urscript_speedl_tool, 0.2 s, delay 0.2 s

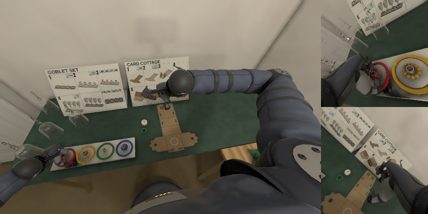R 9 418 362, 0 100 0, -34 0 94, 29, tips 16 17 107, 16 77 107, 6 44 74, -10 40 66, -21 39 60. L -500 648 184, 0 100 0, 54 0 -84, 20, tips 17 -22 107, 17 -71 108, 6 -45 64, -10 -42 57, -22 -41 52. Base. Head -20 51. Camera 673, 0 78 62, 100 0 0

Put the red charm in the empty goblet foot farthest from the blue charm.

speedl(in_tool([0.000, 0.000, 0.000, 0.00, 0.00, 0.00]), a=5) # right
rq_move(179) # right
set_thumb([0.000, 0.000, 0.000]) # right
set_index([0.000, 0.000, 0.000]) # right
set_middle([0.000, 0.000, 0.000]) # right
set_ring([0.000, 0.000, 0.000]) # right
set_little([0.000, 0.000, 0.000]) # right
speedl(in_tool([0.002, 0.000, 0.007, 0.00, 0.00, 0.00]), a=5) # left
rq_move(241) # left
set_thumb([0.000, 0.000, 0.000]) # left
set_index([0.000, 0.000, 0.000]) # left
set_middle([0.000, 0.000, 0.000]) # left
set_ring([0.000, 0.000, 0.000]) # left
set_little([0.000, 0.000, 0.000]) # left
set_base([0.000, 0.000, 0.00])
set_head([0.00, 0.00])
